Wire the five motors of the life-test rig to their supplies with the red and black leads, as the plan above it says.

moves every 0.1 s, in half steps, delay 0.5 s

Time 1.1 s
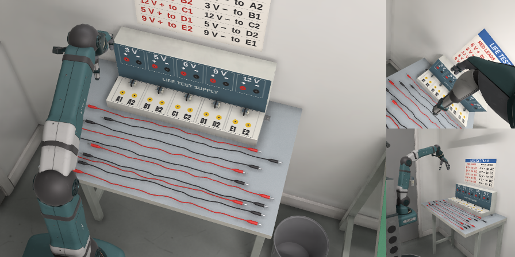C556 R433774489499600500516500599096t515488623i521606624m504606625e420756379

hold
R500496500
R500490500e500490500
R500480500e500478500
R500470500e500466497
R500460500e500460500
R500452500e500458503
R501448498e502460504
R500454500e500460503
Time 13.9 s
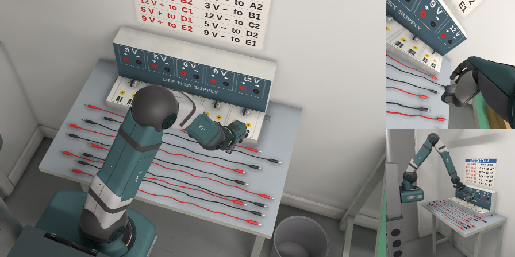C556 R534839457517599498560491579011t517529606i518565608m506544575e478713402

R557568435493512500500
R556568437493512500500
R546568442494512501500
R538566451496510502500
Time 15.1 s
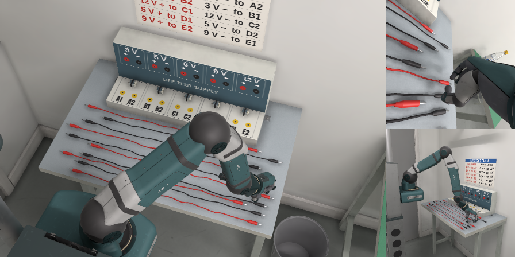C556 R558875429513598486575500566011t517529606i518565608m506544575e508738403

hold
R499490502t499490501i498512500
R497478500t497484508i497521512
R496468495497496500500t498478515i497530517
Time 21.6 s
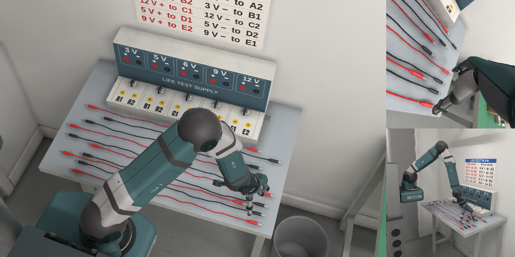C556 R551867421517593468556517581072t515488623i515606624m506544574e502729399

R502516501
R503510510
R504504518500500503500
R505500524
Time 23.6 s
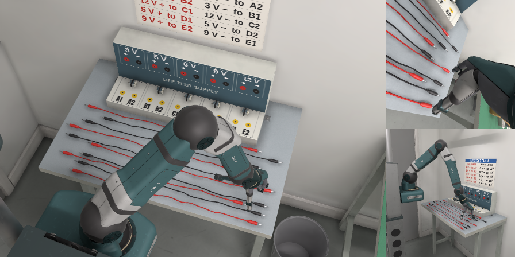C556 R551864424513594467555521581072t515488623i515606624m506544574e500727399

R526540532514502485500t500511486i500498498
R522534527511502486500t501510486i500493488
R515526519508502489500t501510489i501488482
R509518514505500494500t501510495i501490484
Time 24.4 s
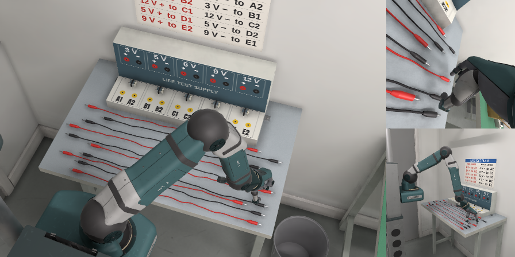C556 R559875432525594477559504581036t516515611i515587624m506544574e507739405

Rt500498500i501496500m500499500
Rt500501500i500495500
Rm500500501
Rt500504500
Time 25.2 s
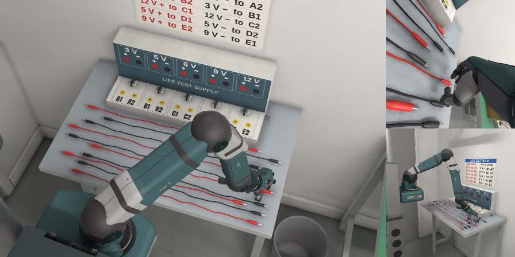C556 R560877434527594480559500581016t517524606i518567607m506543574e509742406

R504520505t500504500i500495500
R500514503i500496501
R500508500t500504500
R498508499t500503500i500496500m500501500
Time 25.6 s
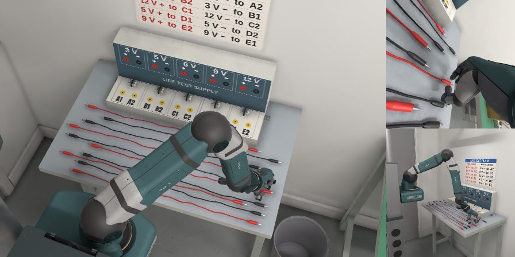C556 R561878434527594480560500580011t517528606i518564607m506544574e509743406

Rt500503500i500496500
Rt500501500
R498508496t501503498i501496498m500500499
Rt502509495i502491495m500500497
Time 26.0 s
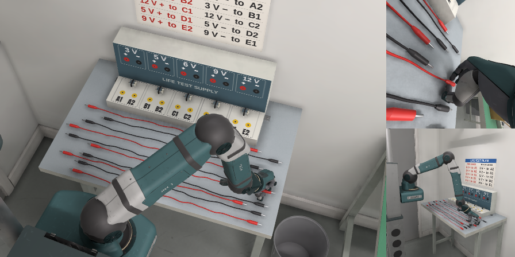C556 R562882435527594480560500580005t517532606i518560607m506543574e511747408

Rt502514492i503487492
Rm500500497
Rt501513494i503486493m500500497
Rm500500497
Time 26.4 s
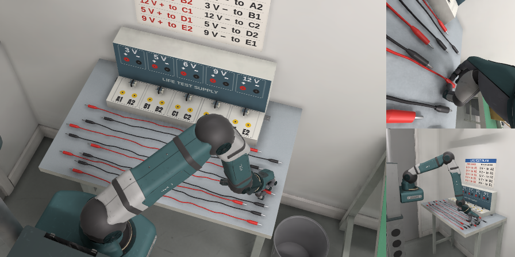C556 R562882435527594480560499580002t517534606i518558607m506544574e511747408

Rm500500497
Rt501513493m500500497
R498500496
R498492496m500500497
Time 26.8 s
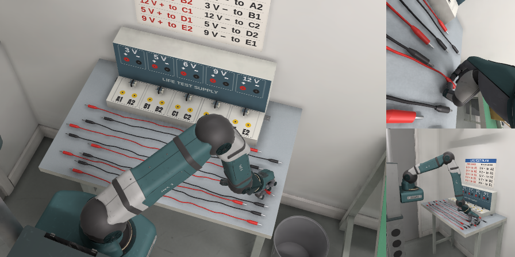C556 R562882435527594480560499580000t519536604i519557606m507544571e511747408

R500474497
R497454500t500510495i502489493m500501497
R484436505503500500500t500506497i502492495
R468424516507500500500t499504498i501494496
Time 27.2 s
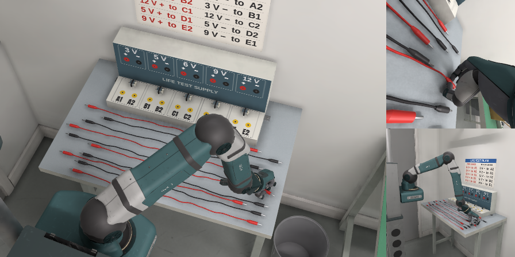C556 R562882435527594480560499580000t519537605i519557607m507544567e511747408

R445434529512500501500t500504498
R423454542516500502500t500506497i502492495
R412474549519498502500t501509496i502490494
R408484551520498503500t501510495i502489493
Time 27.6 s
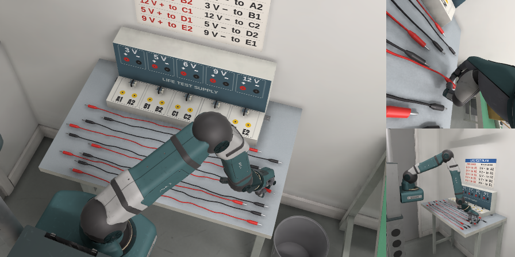C556 R562877435527594480560500580000t518537605i519557607m507544564e509743406

R407488550521498506500t501512494i502488492
R406488551521496506500t501513493i503486491
R402488553521494506500
R403488552522492507500t501514493i502485490
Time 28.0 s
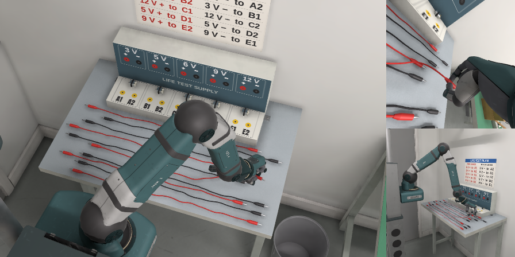C556 R550863441527596488560493580000t518536605i519557607m507545563e499730407

R401488548521492509500
R400488545520492510500
R400490545522490511500
R402494543520490513500
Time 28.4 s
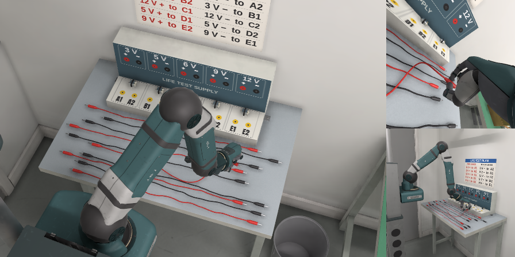C556 R531860452524597503559483579000t518537605i520556607m507545563e490727413

R401494540519490515500
R401490538519488515500
R401490538519488515500
R402492539518488516500
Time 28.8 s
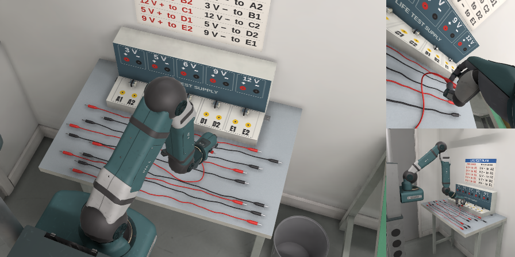C556 R510857463518596520555474579000t518537605i519556608m507545563e481726420

R401492538518488519500
R399490536518486519500
R398490535515486519500
R396492534514486521500
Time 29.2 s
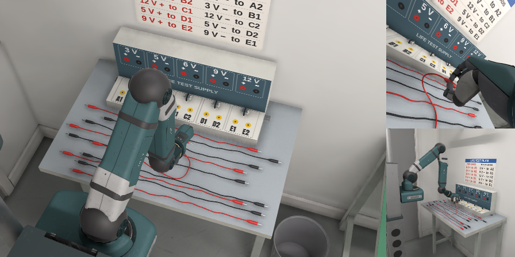C556 R489855472507594534552467579000t517537605i519556608m507545563e472728427

R396492531514486521500
R397490530513486523500
R395490528512486524500
R397490527512486524500
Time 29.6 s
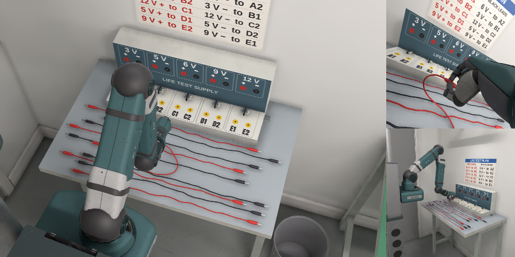C556 R468853481492588547549463578000t517537605i519556608m507545563e462730433

R405492533512488527500
R414494540511492531500
R435498546512498534500
R462500549512504534500
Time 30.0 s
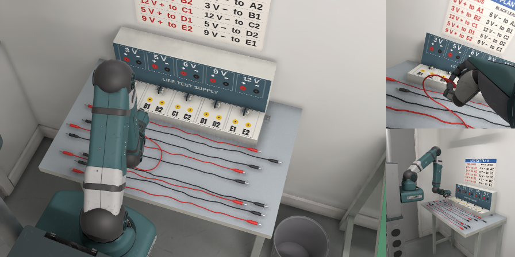C556 R446851488474580553547462580000t517537605i519556608m507545563e449732437

R488502552510508533500
R504502554510510533500t502510496i503487491
R516506555512512534500t502508497i502488492
R522510554510512533500t501505498i502491494m500501499
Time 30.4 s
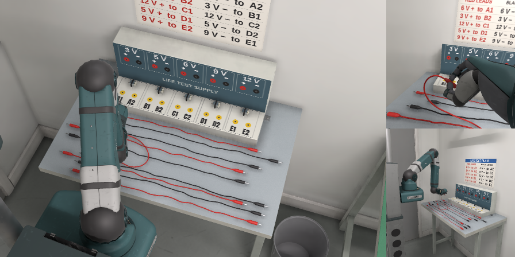C556 R426849496455568557548465580000t517537605i519556608m507545563e438737440

R526508555510512533500t501505498
R526506555512510534500t501507497i501490493
R525508557512510534500t501509496i502489492m500500501
R525510557512508534500t501511495i503487491
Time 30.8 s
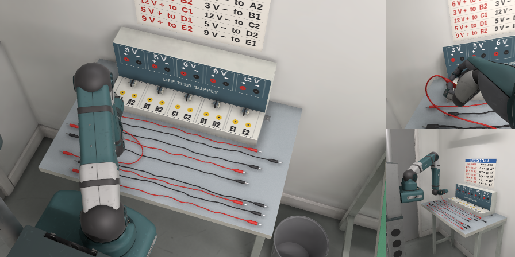C556 R421848508443550565560472575000t517537605i518556608m507545563e436744445

R524514554510506533500t502513494i503486490
R524520551510506530500t502514493i501485489
R518530542507504523500
R514538531505502516500
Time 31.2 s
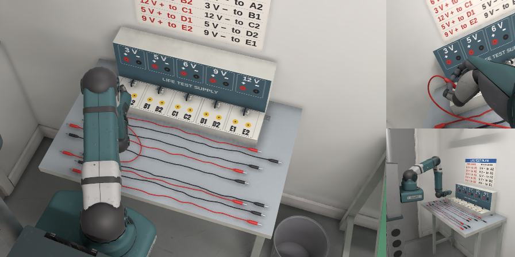C556 R425849520438529573572483568000t518536606i519556608m507546562e439754450

R511536516503502510500
R508528503
R504516498t501511495i502487491
R503506500t500506498i501491494m500500499
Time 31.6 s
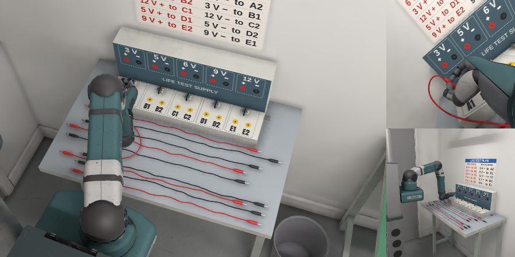C556 R429851532437507577577496563000t518536606i519556607m507546563e441766453

Rt500505499i501492495
hold
R500500500
hold
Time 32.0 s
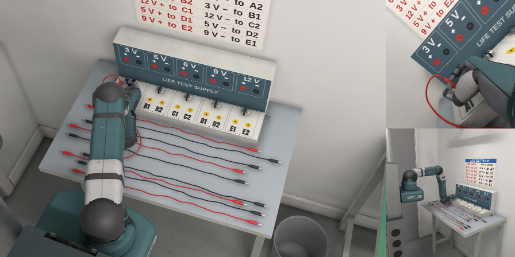C556 R431859536438500578578500562000t518537606i519556607m507546563e442777455

hold
hold
hold
R498506503498500499500
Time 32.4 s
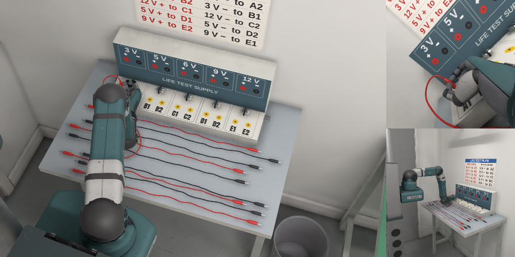C556 R431859536438500578578500562000t518536607i519556608m507546562e442777455

R495512506496500495500
R496514505
R499512502498500499500
R500508500
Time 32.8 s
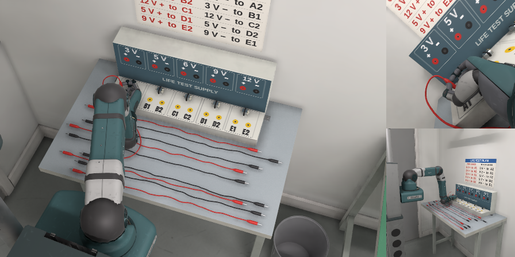C556 R431859536438500578578500562000t518536607i519556608m507546562e442777455

R500506500
R502506497498500499500
R504506495497500498500
R505504496497500498500
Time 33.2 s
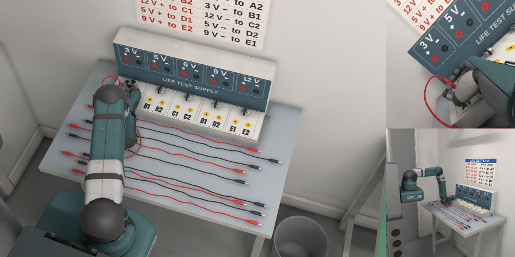C556 R431862537438503578578500562000t518536607i519556608m507546562e441778455

hold
hold
Rt501508496i502491493m500500501
Rt501510495i502489492
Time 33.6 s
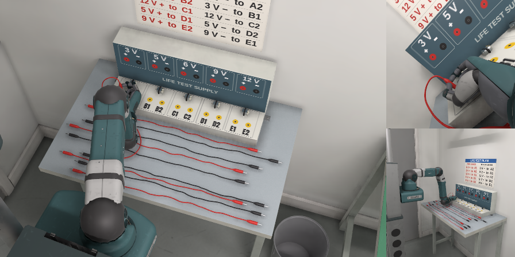C556 R431863537438504578578500562000t518536607i519556608m507546562e441779455

Rt501509496i502490493
R500500500500500500500t500506498i500492495
Ri499492494
R502500501498500499500t500510496i500489493
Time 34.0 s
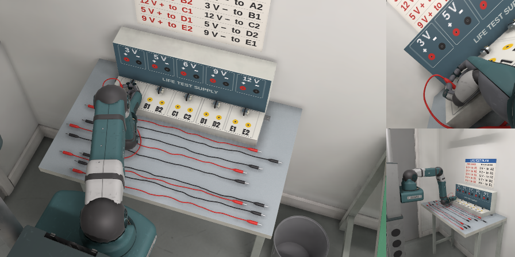C556 R431864537438505578578500562000t518535607i519556608m507546562e442779455

R500504500492500494500t501509496i502490493
R498508499486500489500t501511495i502488492
R500510497483498487500t501513493i502487490
R501510498483498487500t500508496i500490493
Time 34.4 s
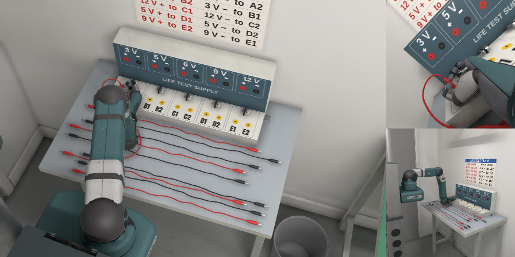C556 R431864536438505578578500562000t519536606i521555607m507546563e442779455

Rt500503499i500497498
R500500500495500496500t500499500i500501500
R499484504498500499500t500496501i500503500
R498468506t500494501i500505500
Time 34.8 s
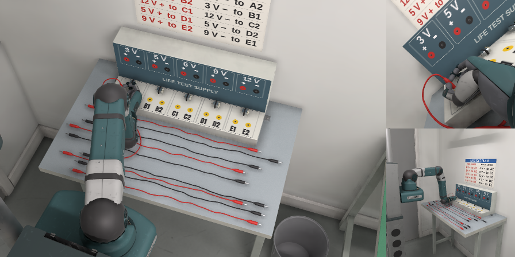C556 R431865537438512578578500562000t519536607i521555608m507546563e442776455

R498472503t500496501
Rt499506499i498496500m500498511
R500500500t499506499i498496500
R500504500t499505499i499495500
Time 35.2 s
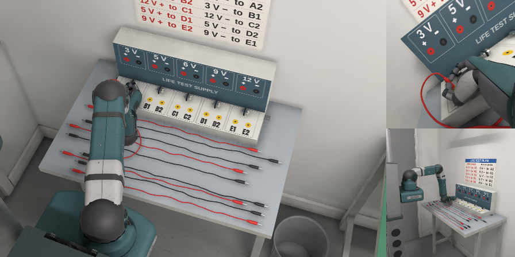C556 R431866536439522576578500563001t519535607i521556608m507546563e442772454

R500504500t499503499i500495500
R500504500t499497499i499500500
R500506500t500503497i501496497m500500499
R500510500t501510493i502491493m500500497
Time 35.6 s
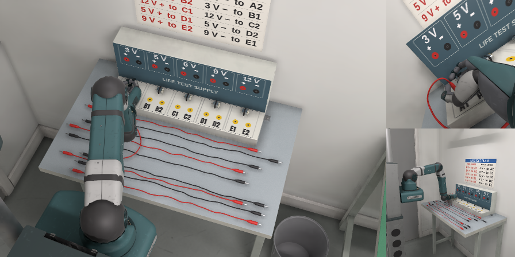C556 R431861537439522576578500563003t519534607i520558608m507544569e442768454

R500512500t502517490i503485490
R500516500t501516491i503485490m500500497
R500520500m500500497
R501524498i503485491m500500497
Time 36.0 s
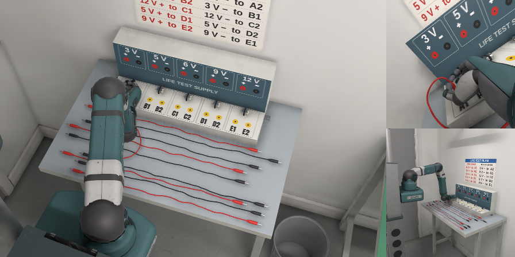C556 R431862537439522576578500563000t518535607i519555608m507543574e442768454

Rt501516492m500500497
hold
Rt500510495i502491494m499500500
R501512498t499500501i500503499m500500502
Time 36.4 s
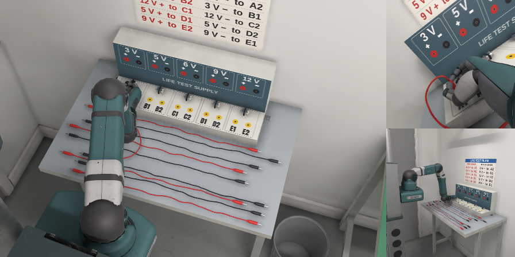C556 R431863537439522576578500563000t519537604i519554606m507544571e442770454

R501508498t498493502i499511501m500498505
R500504500t497492502i498512501
R499492502t497491502i498511501m500499503
R498486499t498495500i499504500m500502503
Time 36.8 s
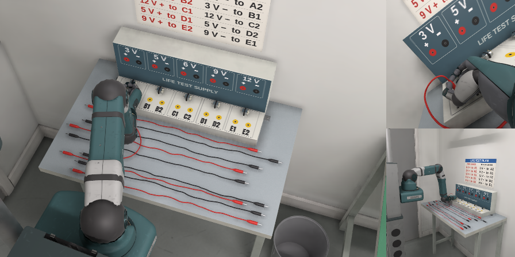C556 R431864537439522576578499563000t520537605i519554607m507544567e442772454

Rt500499499
R500496500i500499500
Ri500499500
hold
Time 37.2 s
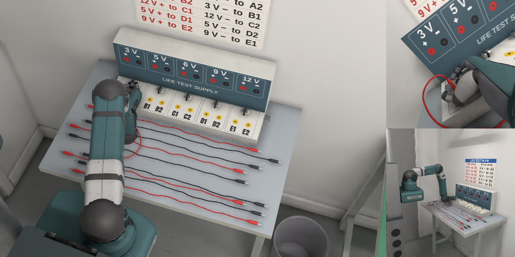C556 R431865537439523576578500563009t518530607i518564608m507542572e442772454

hold
R513494487500502500500t500501500i500499500
R525488471500504497500t501505498i501495498m500500498
R542486454496506489500t500502499i500498499m499500500
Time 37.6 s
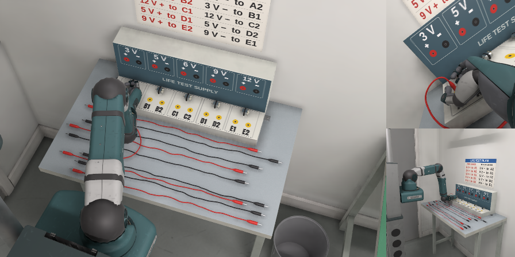C556 R431863537439522576578500563013t517528606i517567608m507544574e442770454

R555488441493506482500t501505498i501495498m500500498
R567492433490508477500t500498501i500502501m500500501
R573496425486508472500
R575498424484508468500
R576500427483508467500
